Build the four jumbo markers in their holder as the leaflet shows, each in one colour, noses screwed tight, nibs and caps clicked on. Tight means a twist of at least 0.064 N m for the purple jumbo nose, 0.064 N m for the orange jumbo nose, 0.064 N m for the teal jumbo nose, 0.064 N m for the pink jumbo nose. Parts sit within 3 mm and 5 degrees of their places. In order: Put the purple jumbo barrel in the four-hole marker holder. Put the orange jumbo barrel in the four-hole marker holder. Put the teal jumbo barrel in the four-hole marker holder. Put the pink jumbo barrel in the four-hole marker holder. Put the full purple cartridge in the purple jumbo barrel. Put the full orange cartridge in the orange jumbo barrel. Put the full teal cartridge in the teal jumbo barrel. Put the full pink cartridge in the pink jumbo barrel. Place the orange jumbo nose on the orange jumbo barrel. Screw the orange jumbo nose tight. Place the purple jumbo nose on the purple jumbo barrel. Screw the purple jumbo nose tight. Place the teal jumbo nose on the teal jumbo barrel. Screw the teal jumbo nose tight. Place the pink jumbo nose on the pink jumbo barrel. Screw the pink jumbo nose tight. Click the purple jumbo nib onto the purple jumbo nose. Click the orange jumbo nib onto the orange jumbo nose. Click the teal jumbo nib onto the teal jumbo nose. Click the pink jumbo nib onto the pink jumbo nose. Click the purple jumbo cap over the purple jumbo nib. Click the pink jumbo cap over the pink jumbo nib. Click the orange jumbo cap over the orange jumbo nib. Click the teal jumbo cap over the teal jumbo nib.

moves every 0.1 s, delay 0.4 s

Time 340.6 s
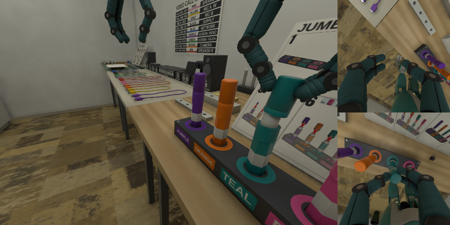C524 R535510290502600498574497432015t500485644i512515646m488519646e590440243 L479493349499600500594501467036t500527646i512474646m488474646e409441323 E540525

hold
R500498499t500508498i500495499m500488496
R500496499
hold
Rt500510496i500496498m500489496
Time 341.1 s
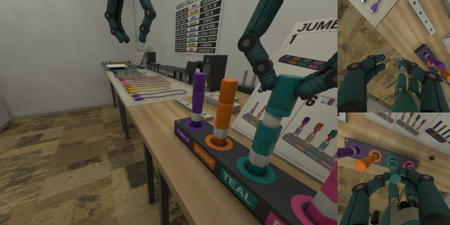C524 R535509290502600497574497432015t500484644i512514646m488518646e589440243 L479493349499600500594501467036t500527646i512474646m488474646e409441323 E540525

hold
hold
hold
hold
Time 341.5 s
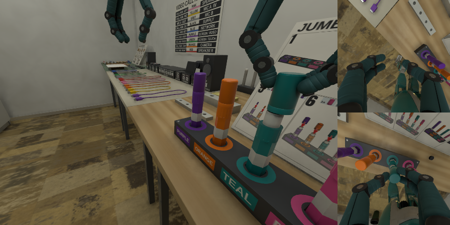C524 R535508290502600497574497433015t500483645i512514646m488517646e589439243 L479493349499600500594501467036t500527646i512474646m488474646e409441323 E540525

hold
hold
R500500501
hold
R500500500
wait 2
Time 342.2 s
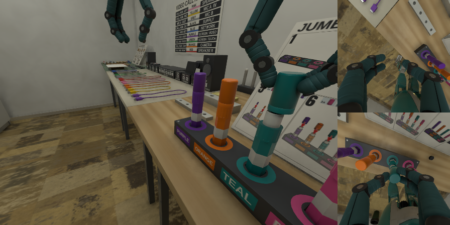C524 R535508290502600497574497432015t500483645i512514646m488518646e589439243 L479493349499600500594501467036t500527646i512474646m488474646e409441323 E540525

R499500500500500499500
R498501501
R498503501500500499500
R499505500
R500506500
R500505500
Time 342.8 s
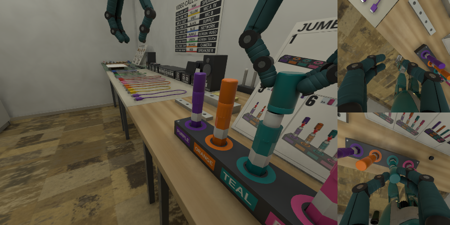C524 R535508290503600497574496432015t500483645i512514646m488518646e589439243 L479493349499600500594501467036t500527646i512474646m488474646e409441323 E540525

R500503500
hold
hold
hold
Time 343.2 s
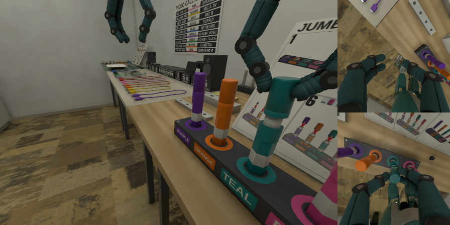C524 R534510290503600497574496432015t500483645i512514646m488518646e588440244 L479493349499600500594501467036t500527646i512474646m488474646e409441323 E540525

R500501500t500512495i500495498m500487495
R500502500i500494498
R500504500t500513495
R500504500
R500504499
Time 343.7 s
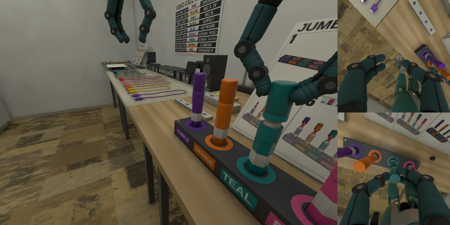C524 R534511290503600497574496432015t500483645i512514646m488518646e588440244 L479493349499600500594501467036t500527646i512474646m488474646e409441323 E540525

R501504500
R501504500
R500504500
R500505500t500513494m500486495
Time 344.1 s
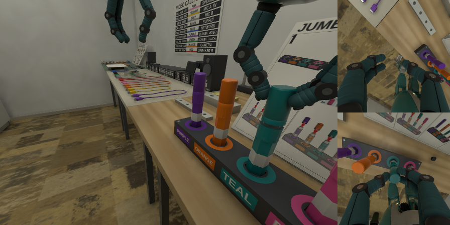C524 R534512290503600497574496432015t500484645i512514645m488518646e589441244 L479493349499600500594501467036t500527646i512474646m488474646e409441323 E540525

R500507500t500515493i500492497m500484494
R501507500t500517492i500490496m500483493
Rt500518492i500489496m500482492
Rm500482493
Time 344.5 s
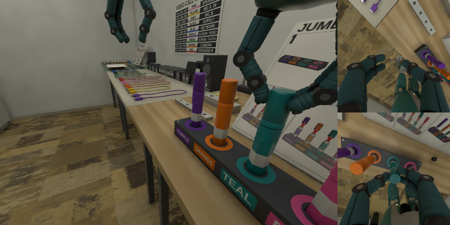C524 R535513291503600498574496432015t500484645i512514645m488518646e589442244 L479493349499600500594501467036t500527646i512474646m488474646e409441323 E540525

Ri500490497
hold
Rt500509496i500495498m500490497
Rt500499500i500499500m500499500
R500500500t500499500i500501500m500501500
R499493500t500498500i500503500m500503500
R502483501t500497500i500504500m500504500
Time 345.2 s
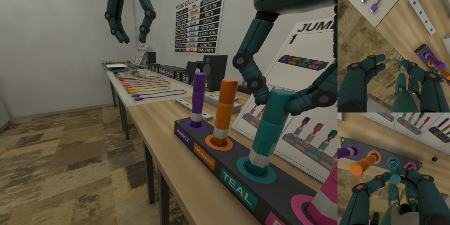C524 R535514291503600498574496432014t500484644i512514645m488518645e589442244 L479494349499600500594501467036t500527646i512474646m488474646e409441323 E540525

R509472504501500501500t500493500i500510500m500507500
R519467508t500492501i500510501m500507501
R529467513501500502500m500503501
R533471516
R529476514500500501500
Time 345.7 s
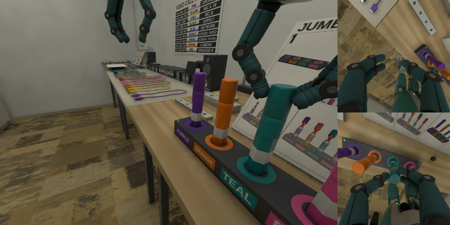C524 R535510291503600497574496433021t500481644i512516645m488521646e589440244 L479493349499600500594501467036t500527646i512474646m488474646e409441323 E540525

R520483511501500501500t500499500
R513490508
R507495504m500501500
hold
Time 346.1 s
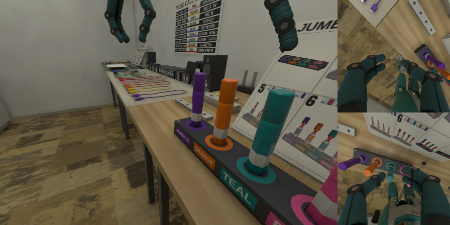C524 R546496296501600499574499432035t500474645i512525646m488526647e593436239 L479493349499600500594501467036t500527646i512474646m488474646e409441323 E540525

R501500500
hold
hold
hold
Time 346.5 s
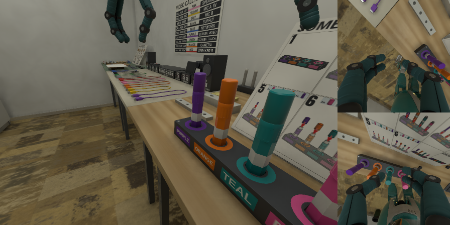C524 R552491300500600500574500432036t500473645i512526646m488526647e594436237 L479493349499600500594501467036t500527646i512474646m488474646e409441323 E540525

hold
hold
hold
hold
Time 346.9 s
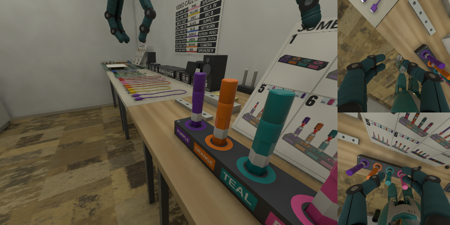C524 R553491300500600500574500432037t500473645i512526646m488527647e594435237 L479493349499600500594501467036t500527646i512474646m488474646e409441323 E540525

hold
hold
hold
hold
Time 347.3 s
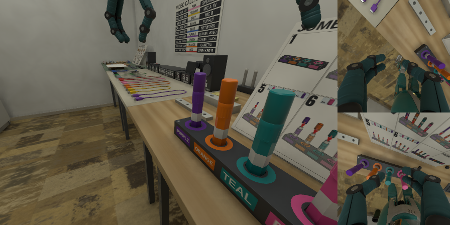C524 R553491300500600500574500432037t500473645i512526646m488527647e594435237 L479493349499600500594501467036t500527646i512474646m488474646e409441323 E540525

done
